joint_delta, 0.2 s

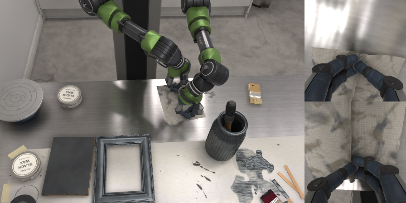R joints -46 7 81 34 -67 118, 366 149 17, 1 -2 -100, 18 -98 2, 0, tips 0 -7 145, 12 5 146, -12 4 146. L joints 3 5 84 -141 84 -85, 503 175 17, 0 2 -100, 18 -98 -2, 0, tips 0 7 145, 12 -4 146, -12 -3 146. Torso joints 816. Camera 1099 -40 929, -59 8 -81, 8 100 4

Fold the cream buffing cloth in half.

R500498505499496502500t500524486i500481490m500480490 L500499505499505504500t500475485i500520489m500519489
